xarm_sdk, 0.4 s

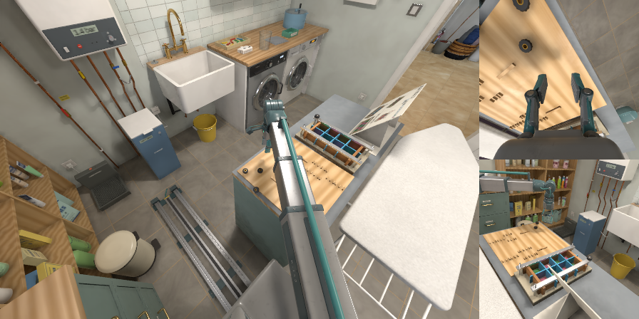R 510 568 958, 1 0 -100, 55 84 1, 42. Base. Camera 6 225 1613, 42 45 -79, 73 -68 0
arm.set_servo_cartesian([510.5, 568.4, 957.6, 179.7, 0.2, 146.9])
arm.set_gripper_position(369)
base.move(0.0, 0.0, 0.0)

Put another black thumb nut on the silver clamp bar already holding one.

arm.set_servo_cartesian([401.9, 577.2, 926.0, 179.8, -0.2, 173.6])
